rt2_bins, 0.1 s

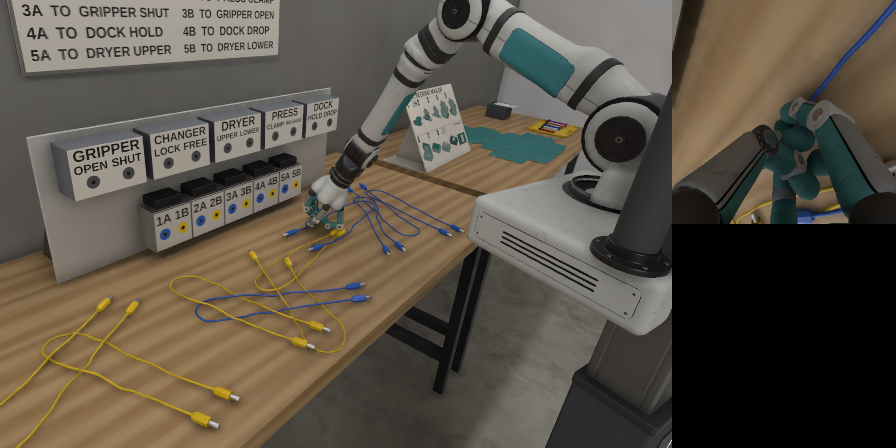R 709 154 19, 38 30 -87, -92 2 -39, 26, tips 0 29 98, 8 -3 146, 16 22 108, -5 6 146, 14 5 119. Base. Camera -252 791 593, 71 -54 -45, -57 -82 9

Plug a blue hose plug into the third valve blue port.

0 133 130 137 127 129 135 213 128 128 128 128 128 128 128 128 128 128 128 128 128 128 128 128 128 128
